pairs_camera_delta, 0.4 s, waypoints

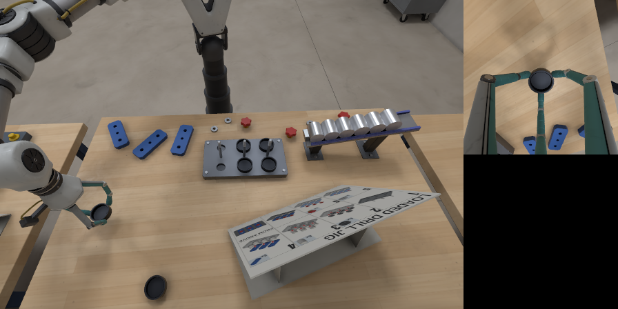R -395 175 633, 3 54 84, -55 -69 47, 50, tips 0 -31 198, 28 17 199, -27 16 198. Base. Camera 679, -3 -54 -84

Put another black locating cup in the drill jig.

position x=+7 y=-6 z=-2 rotation rx=+0.1 ry=+0.0 rz=+0.0 grip=-15 thumb thumb_x=+0 thumb_y=+17 thumb_z=-4 index index_x=-23 index_y=-15 index_z=-7 middle middle_x=+22 middle_y=-13 middle_z=-7 | base forward=+0 left=+0 turn_left=+0.0
